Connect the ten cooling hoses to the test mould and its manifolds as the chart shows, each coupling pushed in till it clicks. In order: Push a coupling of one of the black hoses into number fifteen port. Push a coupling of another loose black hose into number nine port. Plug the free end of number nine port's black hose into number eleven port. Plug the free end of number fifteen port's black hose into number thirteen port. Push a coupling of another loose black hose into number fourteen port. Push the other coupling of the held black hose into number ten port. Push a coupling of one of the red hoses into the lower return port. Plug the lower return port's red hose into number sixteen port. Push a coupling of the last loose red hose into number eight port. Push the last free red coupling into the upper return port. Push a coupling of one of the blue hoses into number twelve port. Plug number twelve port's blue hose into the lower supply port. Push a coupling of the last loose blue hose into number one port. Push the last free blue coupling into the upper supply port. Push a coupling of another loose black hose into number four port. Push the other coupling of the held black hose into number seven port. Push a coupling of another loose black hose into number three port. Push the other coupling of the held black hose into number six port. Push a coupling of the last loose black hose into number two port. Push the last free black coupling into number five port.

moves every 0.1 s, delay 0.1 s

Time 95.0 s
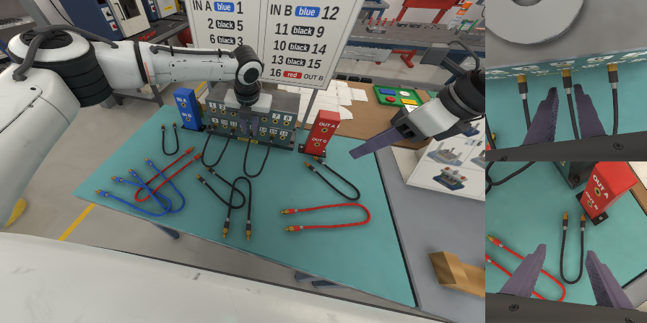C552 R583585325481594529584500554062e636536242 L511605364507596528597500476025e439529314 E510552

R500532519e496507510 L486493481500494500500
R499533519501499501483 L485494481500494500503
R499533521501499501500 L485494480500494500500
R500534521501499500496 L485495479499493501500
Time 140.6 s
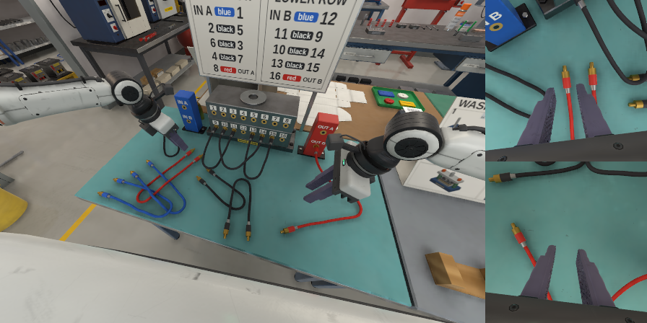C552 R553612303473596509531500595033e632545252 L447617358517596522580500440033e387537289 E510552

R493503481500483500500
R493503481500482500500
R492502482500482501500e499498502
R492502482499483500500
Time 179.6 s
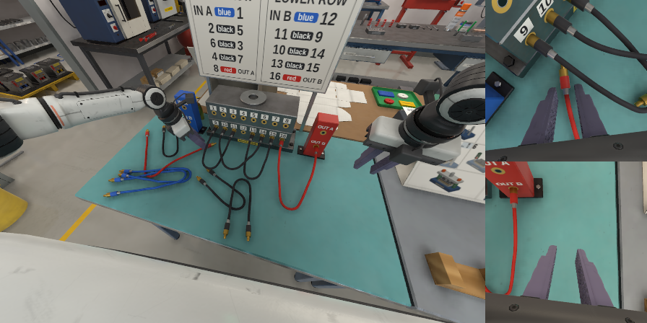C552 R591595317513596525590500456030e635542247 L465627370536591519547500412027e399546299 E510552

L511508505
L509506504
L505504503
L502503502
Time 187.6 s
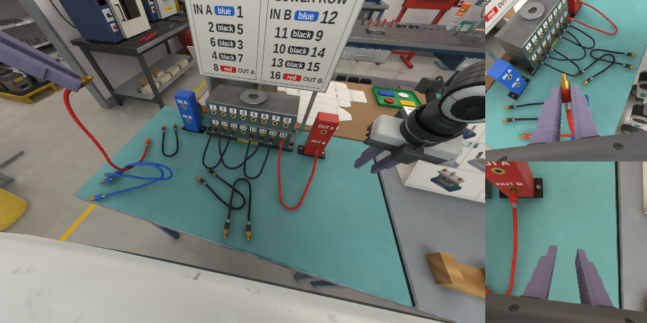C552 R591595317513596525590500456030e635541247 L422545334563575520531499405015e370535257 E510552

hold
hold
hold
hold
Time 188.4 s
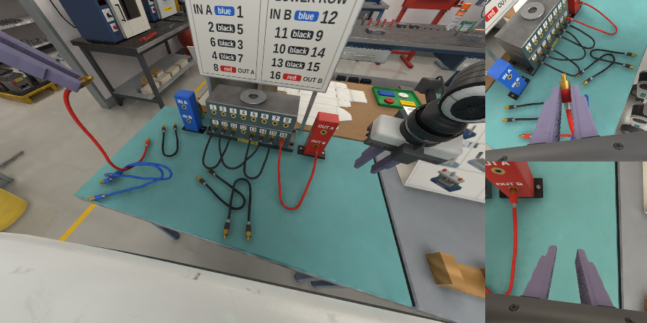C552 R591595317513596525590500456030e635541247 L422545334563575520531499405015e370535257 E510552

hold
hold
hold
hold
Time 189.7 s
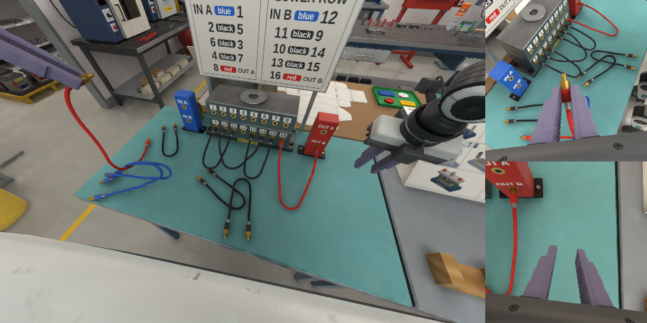C552 R591595317513596525590500456030e635541247 L423543335565573521531500405015e370534259 E510552

L505488514501499497500
L506487516501500497500
L506486516501500497500
L506486516502500496500
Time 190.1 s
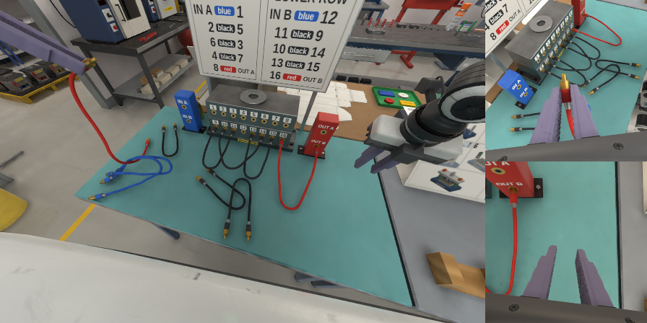C552 R591595317513596525590500456030e635541247 L425538342568570522531499405015e373533266 E510552

L506485516502500496500
L506485516502500497500
L507486517501499497500
L507486516501499496500
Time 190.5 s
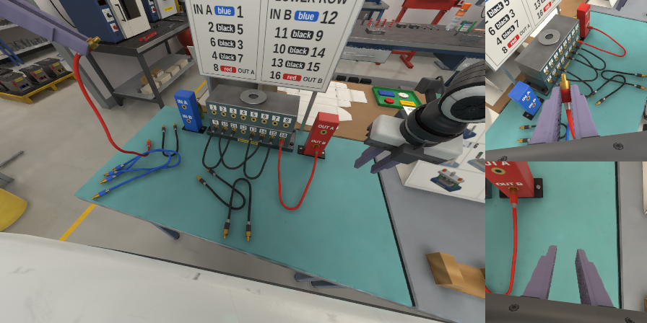C552 R591595317513596525590500456030e635541247 L428531349572566523532499405015e376531273 E510552

L506487514502500497500
L504489512502500497500
L503493508
L502495505
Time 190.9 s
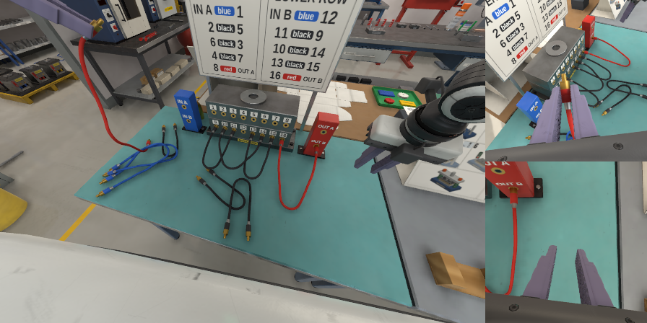C552 R591595317513596525590500456030e635541247 L430527354575562524531500405015e379529277 E510552

hold
hold
hold
hold
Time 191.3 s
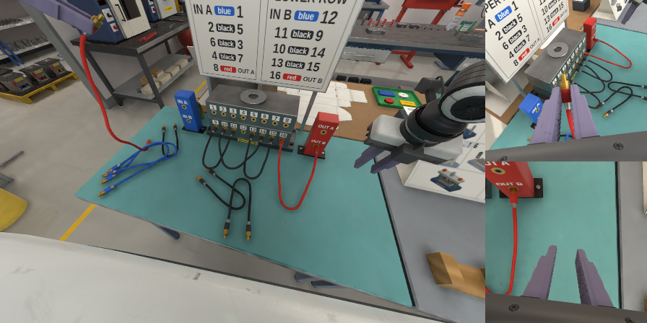C552 R591595317513596525590500456030e635541247 L430526355574562525532500405015e379529278 E510552

hold
hold
hold
L500498500500500499500
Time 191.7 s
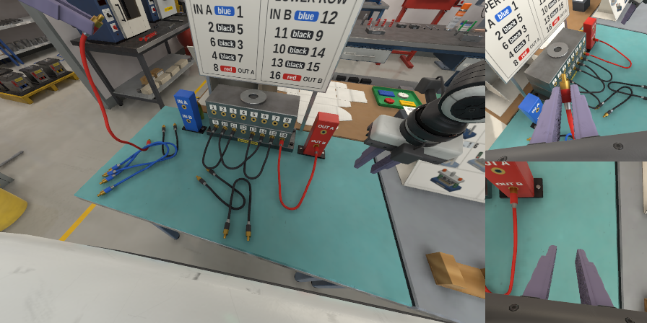C552 R591595317513596525590500456030e635541247 L430526355574562525532500405015e379529278 E510552

L500495500500500498500
L501491498501500498500
L501486497501500497500
L501483496501500496500
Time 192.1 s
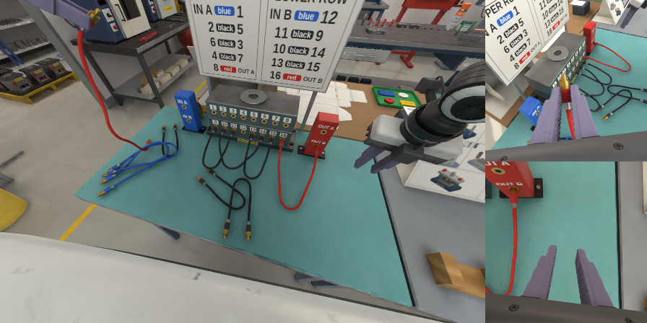C552 R591595317513596525590500456030e635541247 L430522354577559525532500405015e379529278 E510552

L501482496501500496500
L501481496502500496500
L501481495502500496500
L500481495501500496500e500495498
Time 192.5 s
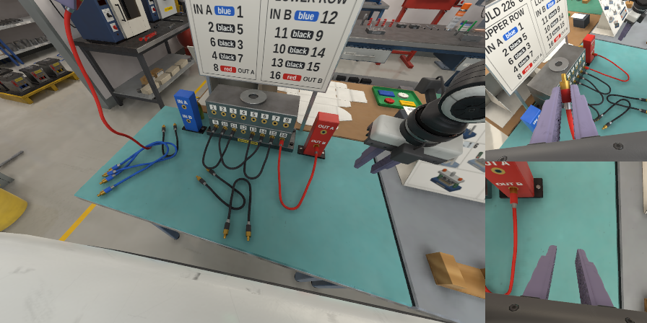C552 R591595317513596525590500456030e635541247 L431514352580554527532500405015e380528278 E510552

L500481496501500495500
L501481496502500495500
L501482495502500496500
L501482495501500496500
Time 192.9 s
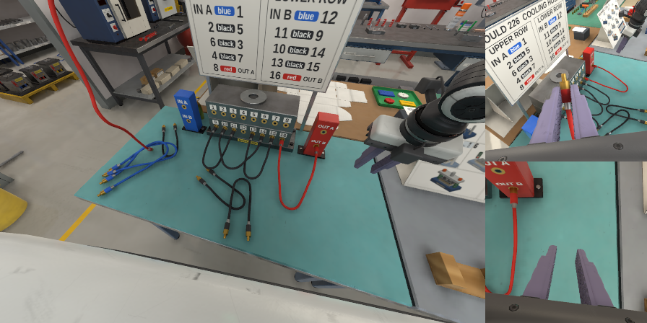C552 R591595317513596525590500456030e635541247 L431506350583548528532500405015e380526278 E510552

L502482495501500495500
L501484496501500496500
L500486497501500497500
L501490498501500498500
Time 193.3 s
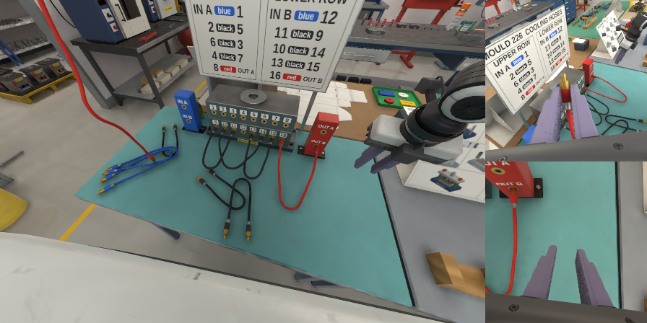C552 R591595317513596525590500456030e635541247 L432499349586542529532499405015e380525278 E510552

L501494499501500498500
L500497500
hold
hold
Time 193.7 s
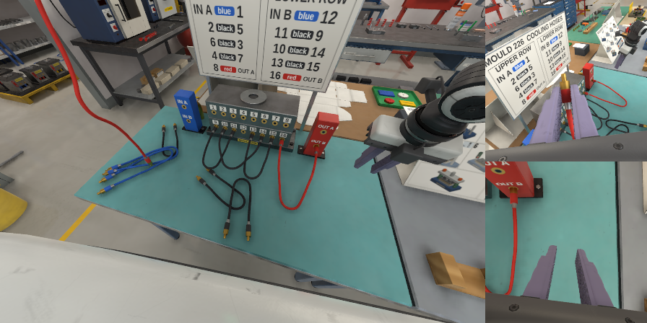C552 R591595317513596525590500456030e635541247 L432497348587540529532500405015e380525278 E510552

hold
hold
hold
hold
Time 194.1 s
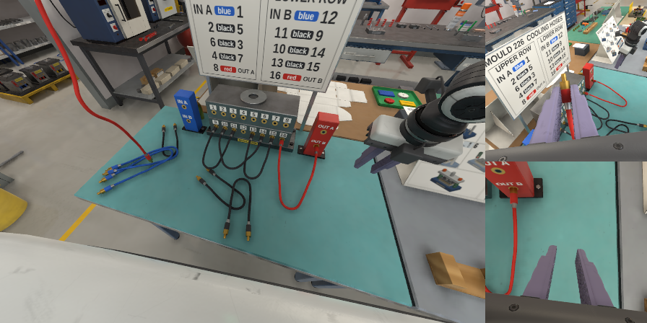C552 R591595317513596525590500456030e635541247 L432497348587540529532500405015e380525278 E510552

hold
hold
hold
hold
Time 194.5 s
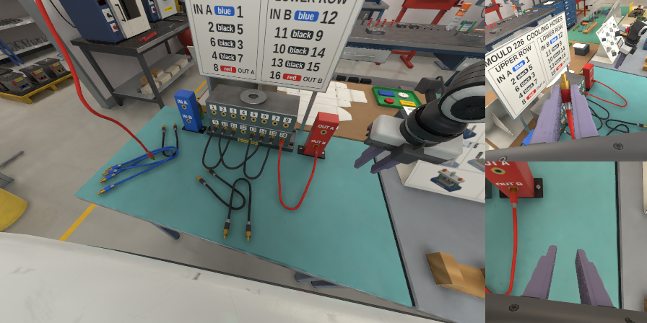C552 R591595317513596525590500456030e635541247 L432497348587540529532500405015e380525278 E510552

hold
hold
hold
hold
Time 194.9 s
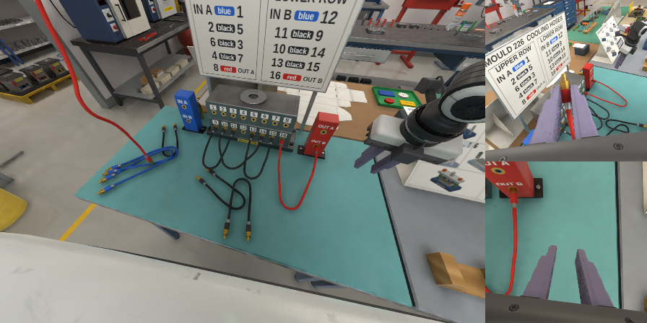C552 R591595317513596525590500456030e635541247 L432497348587540529532500405015e380525278 E510552

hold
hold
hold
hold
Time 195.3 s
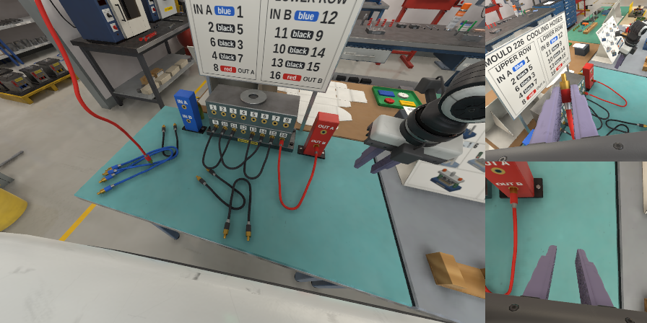C552 R591595317513596525590500456030e635541247 L432497348587540529532500405015e380525278 E510552

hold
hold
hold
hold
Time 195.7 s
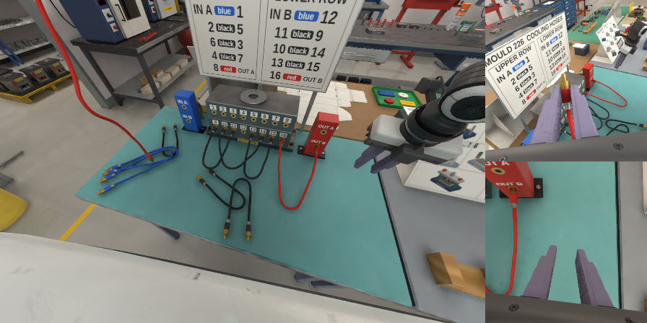C552 R591595317513596525590500456030e635541247 L432497348587540529532500405015e380525278 E510552

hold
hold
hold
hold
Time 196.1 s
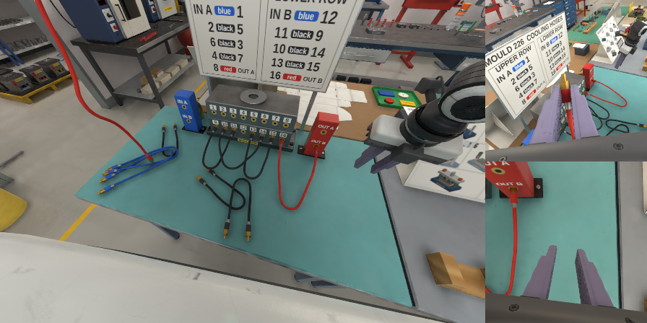C552 R591595317513596525590500456030e635541247 L432497348587540529532500405015e380525278 E510552

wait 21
R501500499 L501499500
R503499498500501500500 L503498500
R506499498 L505496499
R509499497500501500500 L506494498
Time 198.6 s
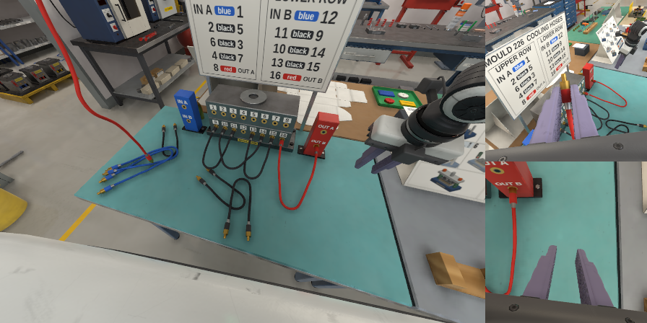C552 R592595316513596525589500455030e635541246 L432497348587541529532499405015e380524278 E510552

R512499495500502500500 L508493498
R512498495 L511492498
R513498495500501500500 L515492497
R513499495500502500500 L518493497e501496500
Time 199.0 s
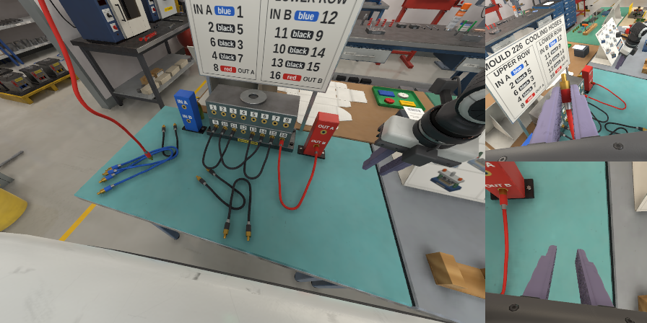C552 R597594315514596525588500453030e637541241 L437494348587541529532500405015e381523280 E510552

R513499496500502500500 L521495496
R513498497500502500500 L525497495
R513498496 L528499496
R513498496500501500500 L530500497
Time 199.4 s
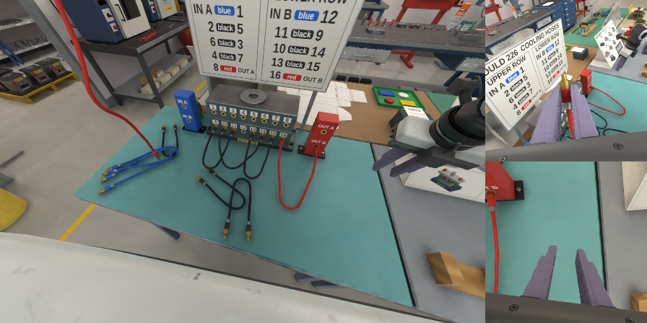C552 R603593313514596525587500451030e638540236 L447492346587541529532500405015e382523280 E510552

R513499495500502500500 L533500497
R513500495 L536500497
R514499495500502500500 L537499496e505495506
R514498496 L538498495
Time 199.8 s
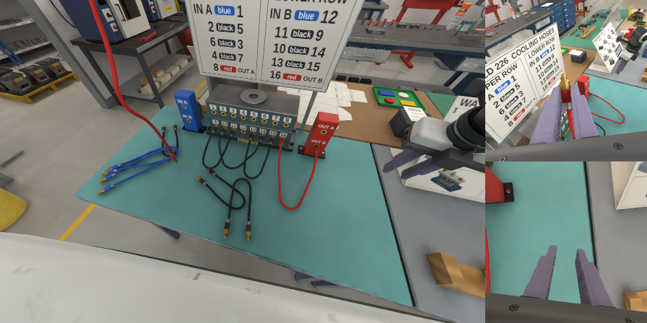C552 R609593311515596525586500449030e640540231 L462492344587541529532500405015e383522282 E510552

R514498496500502500500 L538498493
R513499496 L538500494
R513499496500501500500 L538500494
R513498496500502500500 L539500494e511491509
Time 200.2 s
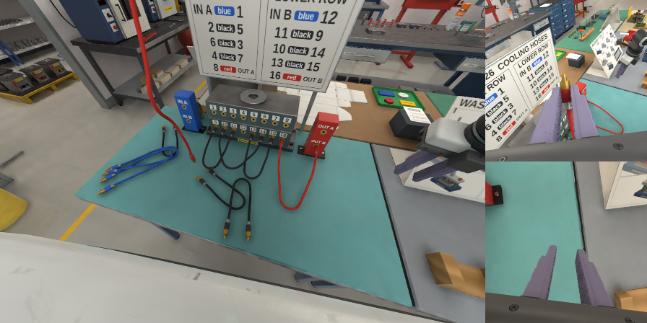C552 R615592309515596524585500447030e640540227 L479492342587541529532500405015e387520287 E510552

R513497496 L539500494
R513497496500502499500 L539499494
R513498497 L539500495
R513499497500502500500 L539500495
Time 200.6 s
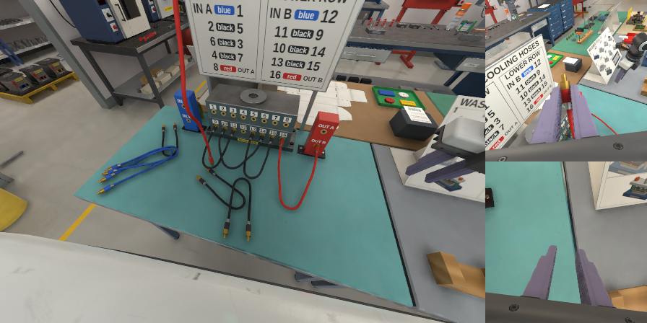C552 R620590307516596524583500444030e641539224 L496491339587541529532500405015e394516291 E510552

R513499496 L540500494e518488511
R514499494500501500500 L540499494
R513498494500502500500 L539499494
R512498496 L538501495
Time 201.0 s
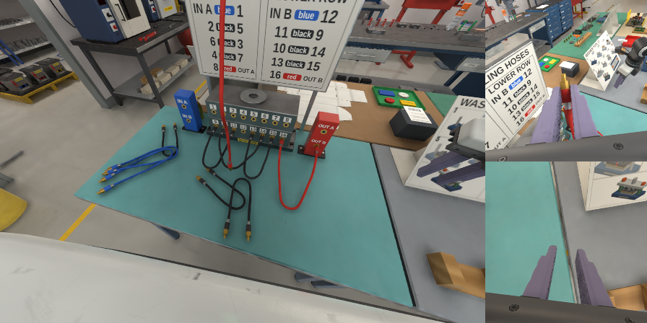C552 R626590305516596523582500443030e641539220 L514491337587541529532500405015e403511297 E510552

R512499497500501500500 L537501496e522487509
R510499497500501500500 L537500495
R507499497 L537499495
R504499499500501500500 L538499496
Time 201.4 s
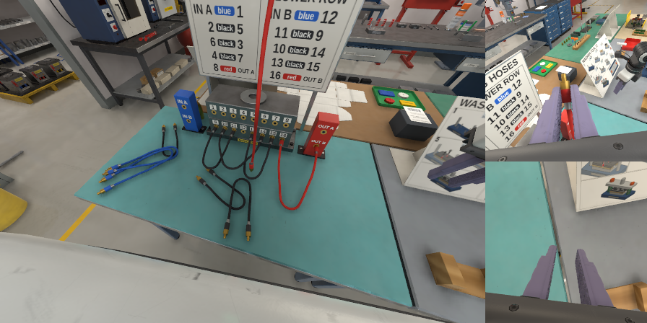C552 R631590304517596523581500441030e641538217 L531492334587541529532500405015e413506301 E510552

R502499500 L538501497
L539502496e528488504
R500500500 L539501496
L539500496
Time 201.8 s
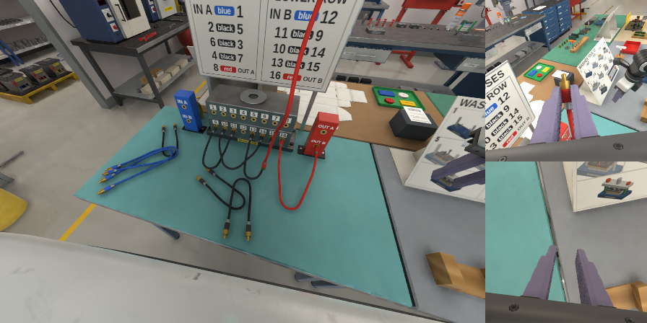C552 R632589303517596523580500440030e641538217 L548492333587541529532500405015e427501303 E510552

L539500496
L539500495e532490500
L538501494
L536502495
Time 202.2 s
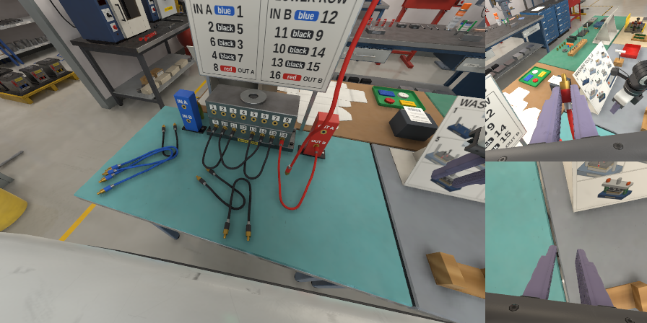C552 R632590304517596523580500440030e641538217 L565493331587541529532499405015e441497303 E510552

L534503496
L532502497e529496495
L529502497
L526501497
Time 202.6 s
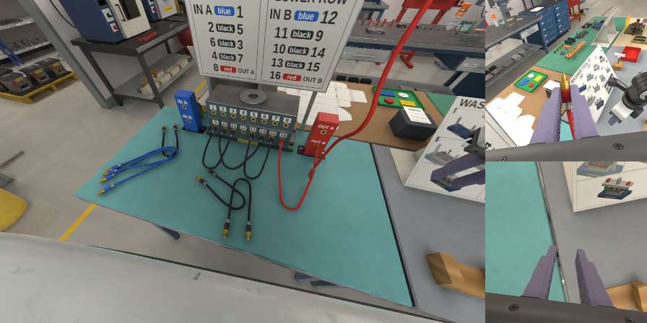C552 R632590303517596523580500440030e641538217 L580494329587541529532499405015e454495302 E510552

L522501498
L519501499
L516501499
L514501498
